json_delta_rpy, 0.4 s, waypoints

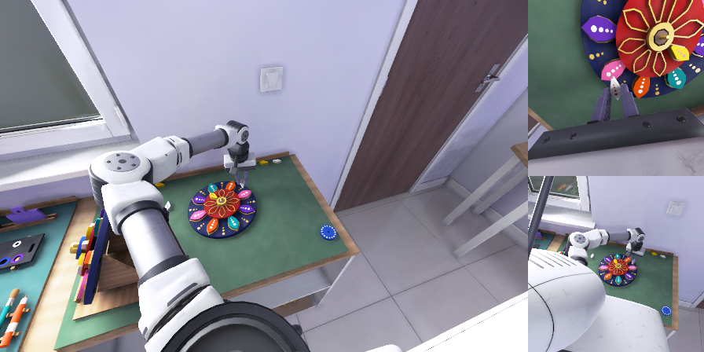R 814 -121 845, 1 -1 -100, 19 98 -1, 19. Base. Camera 247 -25 1438, 67 -22 -71, -31 -95 0

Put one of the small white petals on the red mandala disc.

{"arm": {"position": {"x": 3.4, "y": 85.5, "z": -11.7}, "rotation": {"roll": 0.2, "pitch": 0.3, "yaw": 1.1}, "grip": 0.09}, "base": {"forward": 0.0, "left": -0.1, "turn_left": 0.0}}
